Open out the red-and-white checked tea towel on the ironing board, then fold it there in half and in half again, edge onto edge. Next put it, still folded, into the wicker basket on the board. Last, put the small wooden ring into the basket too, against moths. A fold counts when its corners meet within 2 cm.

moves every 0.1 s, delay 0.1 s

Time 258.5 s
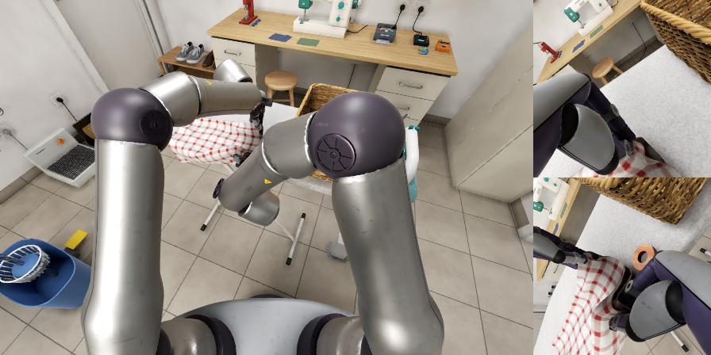C553 R478625366433518572568552551000t516541638i523556638m506554638r488553634 L490622406503600502471503404000t514462635i522450636m506448638r488448634

R497478497501497487500 L471472499498497493500
R497476496500497487500 L467469498498497492500
R497475496499497487500 L467469498499498491500
R496474497499497487500 L468469498499498489500
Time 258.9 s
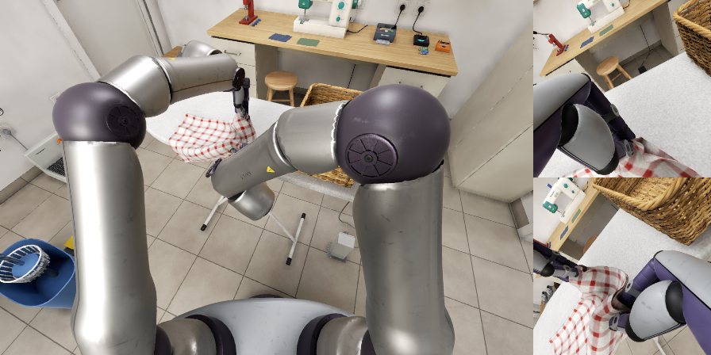C553 R477616364434531569575539554000t516541638i523556638m506554638r488553634 L477610405515599500475504403000t514462635i522450636m506448638r488448634

R496474497500496487500 L467469497499497488500
R496472496500496487500 L467470494498495486500
R496471496501496486500 L467470491497493485500
R495470496501496485500 L468472489497491485500
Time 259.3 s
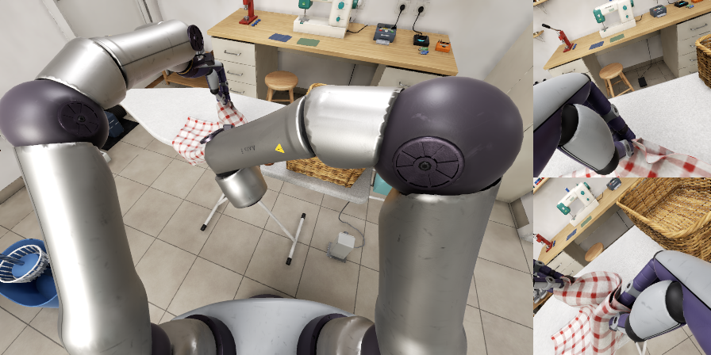C553 R476604362438543566578524558000t516541637i523556638m506554638r488553634 L464597403534594500484506402000t514462635i522451636m506448638r488448634

R495470496500497486500 L469472488496491485500
R495470496499497487500 L470473488496491485500
R495470496498496487500 L469472489497492485500
R494468496497495487500 L468471488498492485500
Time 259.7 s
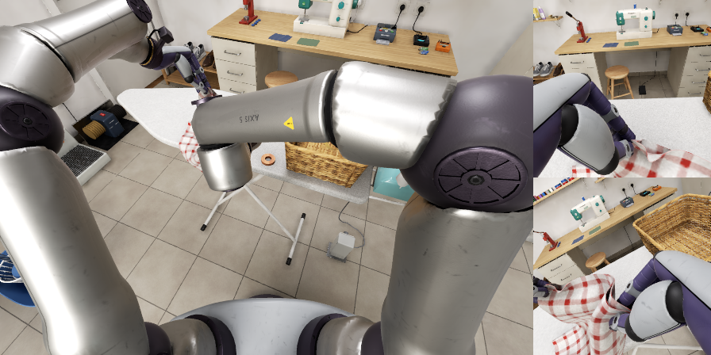C553 R474592360445557562578508562000t516541637i523556638m505554638r488553634 L452584398555584502498503400000t514462635i522451636m505448638r488448634

R494468496496494488500 L468472488498492484500
R495468496495492488500 L468472486498493484500
R495469497495491488500 L469474485499494485500
R494474497497491487500 L474478484500496487500
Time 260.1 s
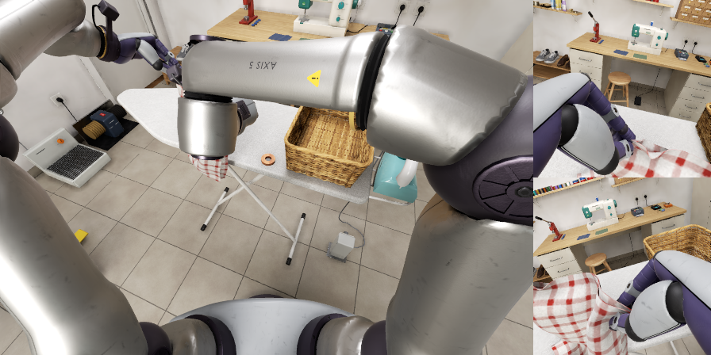C553 R471579358451570552572499569000t516541637i523556638m506554638r488553634 L439571392572569507510500400000t514462635i522451636m505448638r488448634

R494480497499490486500 L479484484500498489500
R494484497500489486500 L483488484500499491500
R494485497501489486500 L483489483500499492500
R493485497501490485500 L484489483500500492500t508464483
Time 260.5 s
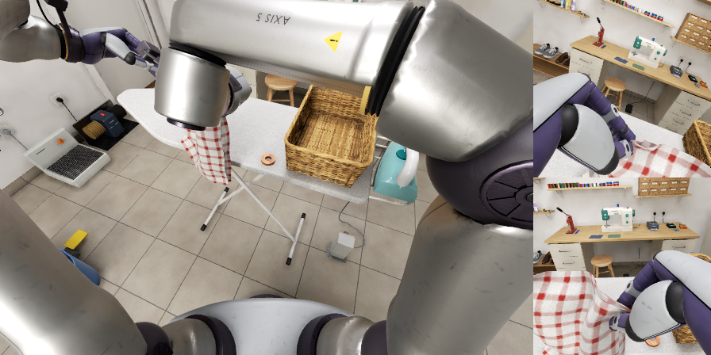C553 R469571356459580544559486580000t516542637i523556638m505554638r488553634 L431565386581558510512499401000t513462635i522451636m506448638r488448634

R493485497501490485500 L484489483501500492500
R493485497501489486500 L484489484501499492500
R494485497501490486500 L484489483501499492500
R493488497500490486500 L484493483501499492500
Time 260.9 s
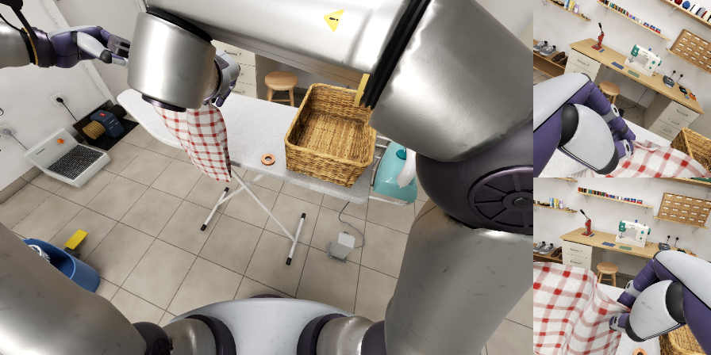C553 R467565355472587540542474587000t516542637i523556638m506554638r488553634 L424559378587548511513499401000t513462635i522451636m505448638r488448634

R493496496500491487500 L484498484502500493500
R495513498500495490500 L488512488502500494500
R495530499499498494500 L492525493501500495500
R496538500499500496500 L495531495500501496500
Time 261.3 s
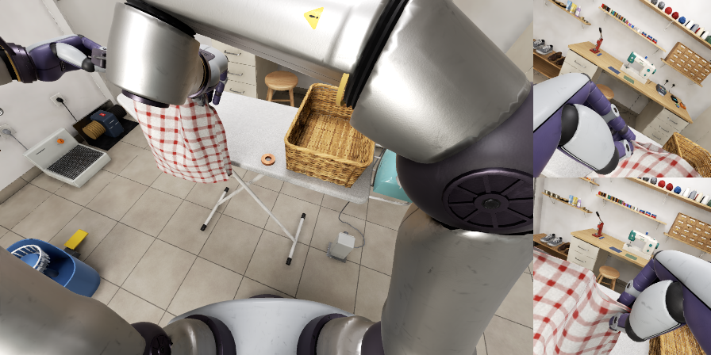C553 R465570353482591537529470591000t516542637i523556638m505554638r488553634 L419563373591539513514500401000t513462635i522451636m505448638r488448634

R498539500499501497500 L495532496500501496500
R498534499499501498500 L496528497500500497500
R499526499500500498500 L497522497500499498500
R499515500 L498512498
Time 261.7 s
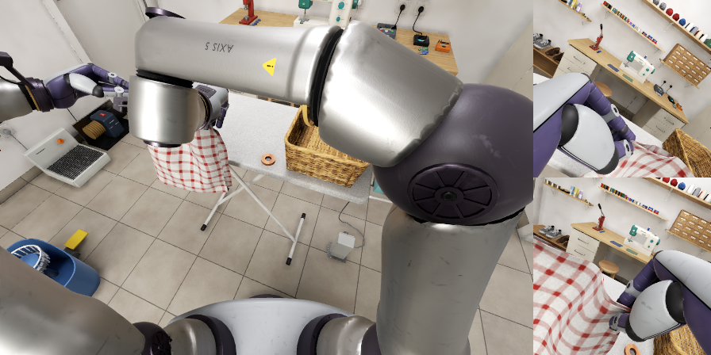C553 R464584353486592536529469591000t516542637i523556638m506554638r488553634 L417575371593535513514500401000t513462635i522451636m505448638r488448634

hold
R500500500 L501500500
hold
hold
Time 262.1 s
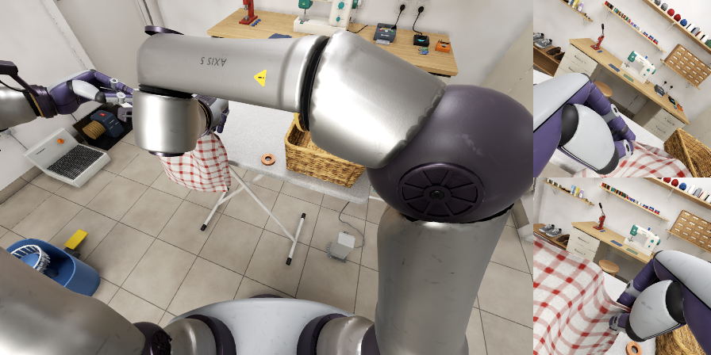C553 R464586353486592536529469591000t516542637i523556638m506554638r488553634 L417576371593534513514500401000t513462635i522451636m506448638r488448634

hold
hold
hold
hold
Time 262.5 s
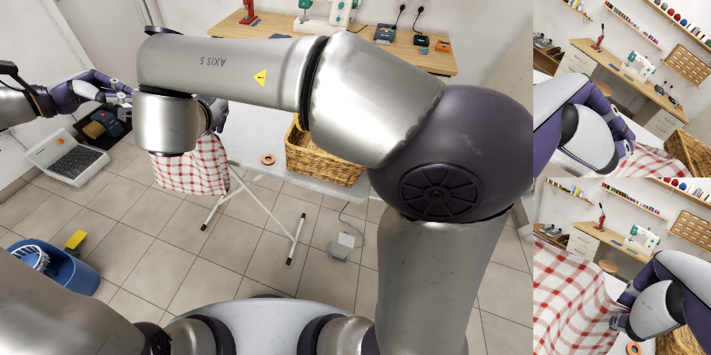C553 R464586353486592536529469591000t516542637i523556638m505554638r488553634 L417576371593535513514500401000t513462635i522451636m505448638r488448634

hold
hold
hold
hold
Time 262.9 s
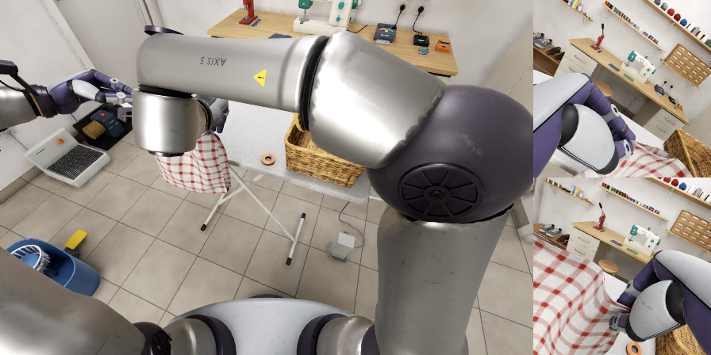C553 R464586353486592536529469591000t516542637i523556638m505554638r488553634 L417576371593535513514500401000t513462635i522451636m505448638r488448634

hold
hold
hold
hold
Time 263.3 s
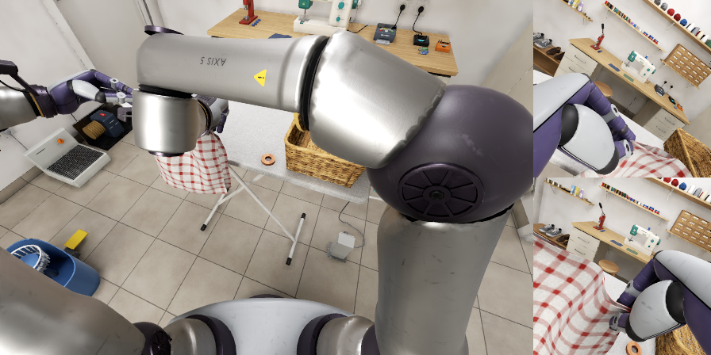C553 R464586353486592536529469591000t516542637i523556638m505554638r488553634 L417576371593535513514500401000t513462635i522451636m505448638r488448634

hold
hold
hold
hold
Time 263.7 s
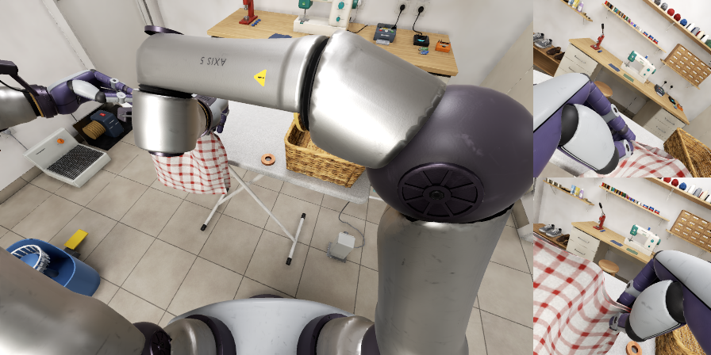C553 R464586353486592536529469591000t516542637i523556638m505554638r488553634 L417576371593534513514500401000t513462635i522451636m505448638r488448634

hold
hold
hold
hold
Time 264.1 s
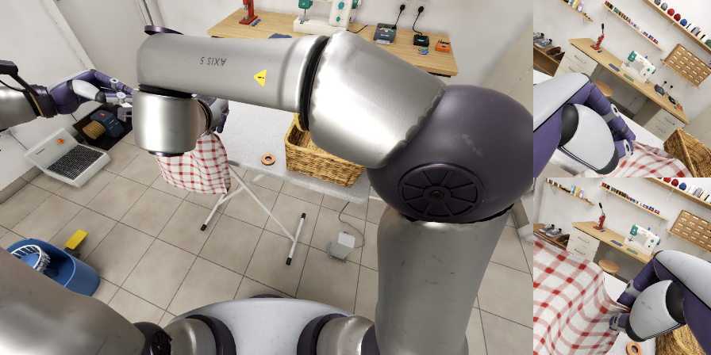C553 R464586353486592536529469591000t516542637i523556638m505554638r488553634 L417576371593534513514500401000t513462635i522451636m505448638r488448634

R505500510499501500500 L504500511
R510499521498503500500 L510499523
R515500531497504501500 L514499533500501500500
R517499534497503501500 L516498537
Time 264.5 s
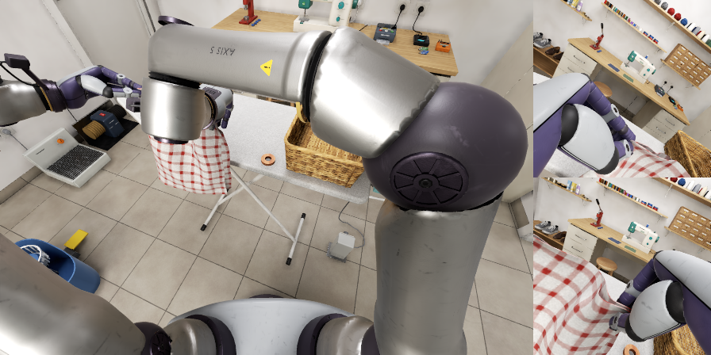C553 R468586361487593534532472590000t516542637i523556638m506554638r488553634 L421576380593535513513500401000t513462635i522451636m506448638r488448634

R519500537498503501500 L518500540
R519500535498503501500 L518499538
R519501532498503501500 L517501536
R519502528498503501500 L518502532
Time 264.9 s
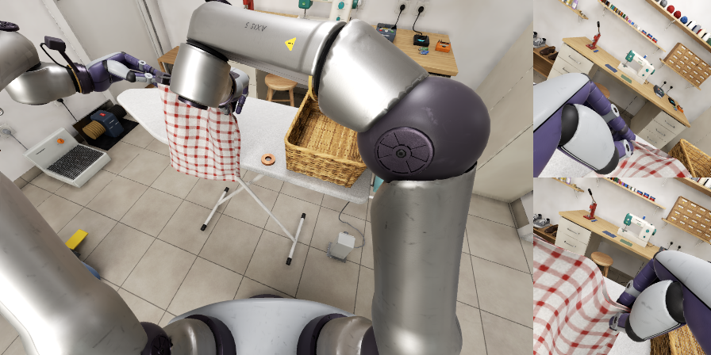C553 R476586376487594531536476590000t516542637i523556638m506554638r488553634 L428576396593535512513500401000t513462635i522451636m505448638r488448634

R518503526498503501500 L518504530
R519503525498503501500 L518505529500498500500
R518505523498503501500 L517507528500497500500
R517506521498503501500 L516508526500497500500
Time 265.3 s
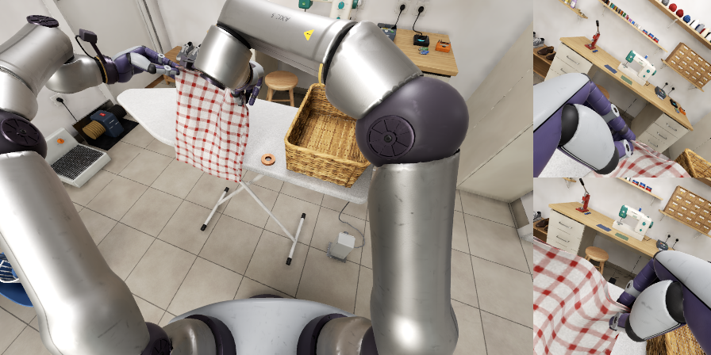C553 R484588386487595528541479589000t516542637i523556638m506554638r488553634 L436578409593535514515500401000t513462635i522451636m505448638r488448634

R515508520499502501500 L515511525500497501500
R514508519499502501500 L515512523501496502500
R513508517499502501500 L514511521501496501500
R512507514 L511509518501497501500
